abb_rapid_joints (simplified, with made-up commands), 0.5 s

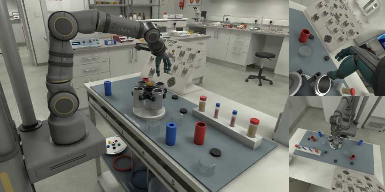R joints 9 1 -3 102 22 45 -39, 504 -30 180, 1 -3 -100, 96 28 0, 48, tips 13 9 104, 18 69 105, 3 70 105. Torso joints 502. Base. Camera -64 -711 462, 51 75 -42, 83 -56 1
MoveAbsJ [8.6,1.4,-2.5,101.5,21.7,44.8,-39.2], v10, fine, tool0;
g_MoveTo 47.6;
Set_thumb [12.8,9.3,104.4];
Set_index [17.8,69.3,105.1];
Set_middle [3.5,69.8,105.0];
Set_torso [501.7];
Set_base [0.0,0.0,0.0];

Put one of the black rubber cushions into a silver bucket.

MoveAbsJ [-4.1,21.3,-7.0,86.0,-1.6,35.4,5.3], v300, fine, tool0;
g_MoveTo 47.5;
Set_thumb [12.9,8.8,104.4];
Set_index [17.8,69.5,105.1];
Set_middle [3.4,69.5,105.0];
